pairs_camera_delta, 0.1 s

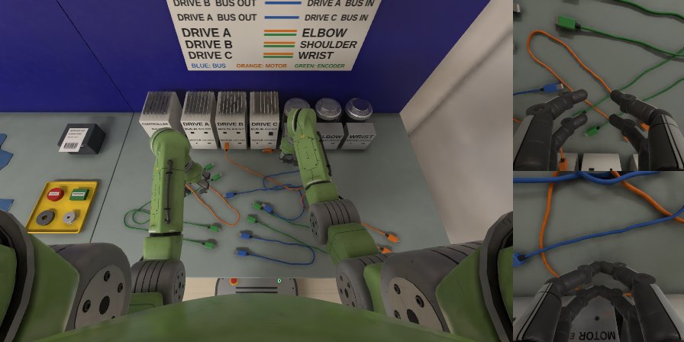R 135 -56 904, 0 36 93, -100 0 0, 0, tips 18 -2 145, 18 7 146, -18 5 145, -18 -4 146. L -210 52 768, 0 45 89, -100 -1 1, 29, tips 19 22 147, 18 -22 147, -18 -23 147, -18 23 146. Base. Head 0 62. Camera 1647, 0 -47 -88

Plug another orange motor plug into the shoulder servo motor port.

R: position x=+30 y=-12 z=+5 rotation rx=-3.1 ry=+0.2 rz=+0.4 thumb thumb_x=+0 thumb_y=+29 thumb_z=-21 index index_x=+0 index_y=-41 index_z=-33 middle middle_x=+0 middle_y=-42 middle_z=-34 ring ring_x=+0 ring_y=+42 ring_z=-34 | L: position x=+0 y=+0 z=+0 rotation rx=+0.1 ry=-0.1 rz=+0.0 thumb thumb_x=+0 thumb_y=+0 thumb_z=+0 index index_x=+0 index_y=+0 index_z=+0 middle middle_x=+0 middle_y=+0 middle_z=+0 ring ring_x=+0 ring_y=+0 ring_z=+0
